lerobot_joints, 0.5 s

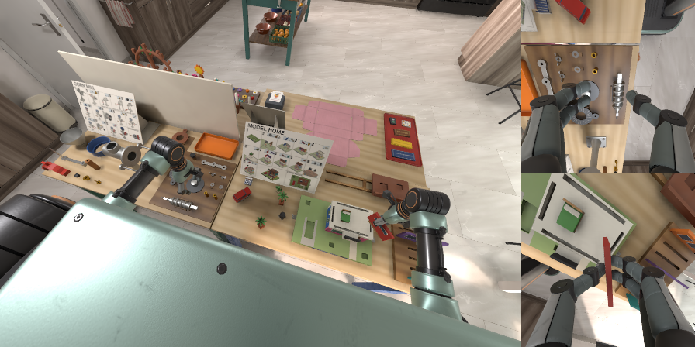R joints 2 22 99 19 -95 56, 446 -359 190, 9 -5 -100, 59 -80 9, 2, tips 0 -10 145, 12 9 146, -12 10 146. L joints -10 39 108 38 -94 9, 369 395 203, 0 0 -100, -100 4 0, 50, tips 0 34 145, 12 -33 147, -12 -33 147. Torso joints 941. Base. Camera 117 20 888, 49 15 -86, 30 -96 0
{"right_j1.pos": 1.6, "right_j2.pos": 21.6, "right_j3.pos": 99.2, "right_j4.pos": 18.8, "right_j5.pos": -95.3, "right_j6.pos": 56.3, "right_grip.pos": 2, "right_thumb_x.pos": 0.0, "right_thumb_y.pos": -10.1, "right_thumb_z.pos": 145.0, "right_index_x.pos": 11.5, "right_index_y.pos": 9.4, "right_index_z.pos": 146.4, "right_middle_x.pos": -11.5, "right_middle_y.pos": 9.5, "right_middle_z.pos": 146.2, "left_j1.pos": -10.4, "left_j2.pos": 38.8, "left_j3.pos": 108.0, "left_j4.pos": 38.1, "left_j5.pos": -93.9, "left_j6.pos": 8.7, "left_grip.pos": 40, "left_thumb_x.pos": 0.0, "left_thumb_y.pos": 34.4, "left_thumb_z.pos": 145.0, "left_index_x.pos": 11.5, "left_index_y.pos": -32.8, "left_index_z.pos": 146.6, "left_middle_x.pos": -11.5, "left_middle_y.pos": -33.4, "left_middle_z.pos": 146.8, "t1.pos": 940.8, "forward.pos": 0.0, "left.pos": 0.0, "turn_left.pos": 0.0}

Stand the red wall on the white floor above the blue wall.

{"right_j1.pos": 6.7, "right_j2.pos": -5.6, "right_j3.pos": 103.0, "right_j4.pos": -10.3, "right_j5.pos": -103.4, "right_j6.pos": 82.4, "right_grip.pos": 0, "right_thumb_x.pos": 0.0, "right_thumb_y.pos": 5.8, "right_thumb_z.pos": 137.1, "right_index_x.pos": 11.5, "right_index_y.pos": -3.0, "right_index_z.pos": 141.1, "right_middle_x.pos": -11.5, "right_middle_y.pos": -2.7, "right_middle_z.pos": 140.6, "left_j1.pos": -10.4, "left_j2.pos": 38.8, "left_j3.pos": 108.1, "left_j4.pos": 38.2, "left_j5.pos": -93.9, "left_j6.pos": 8.8, "left_grip.pos": 40, "left_thumb_x.pos": 0.0, "left_thumb_y.pos": 35.3, "left_thumb_z.pos": 145.0, "left_index_x.pos": 11.5, "left_index_y.pos": -32.9, "left_index_z.pos": 146.5, "left_middle_x.pos": -11.5, "left_middle_y.pos": -33.5, "left_middle_z.pos": 146.8, "t1.pos": 940.8, "forward.pos": 0.0, "left.pos": 0.0, "turn_left.pos": 0.0}
